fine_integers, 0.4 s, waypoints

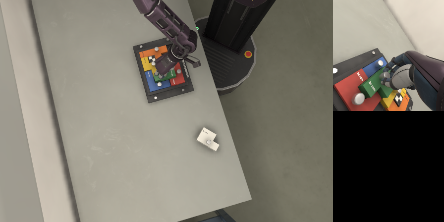R 458 -130 77, -5 -5 -100, 89 -46 -2, 8, tips 13 32 105, 20 55 105, 3 50 103, -7 27 57, -16 28 52. Base. Camera 745 32 1130, -14 -8 -99, -48 88 0
45802,-13012,7682,26689,16205,-993,790,1295,3192,10486,2047,5496,10462,345,4988,10295,-749,2734,5661,-1648,2830,5222,0,0,0

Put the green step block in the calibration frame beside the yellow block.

45773,-13021,7107,26691,16197,-991,0,1478,5166,9712,1774,4420,10141,400,4287,9960,-750,2667,5709,-1580,2840,5203,9,6,1
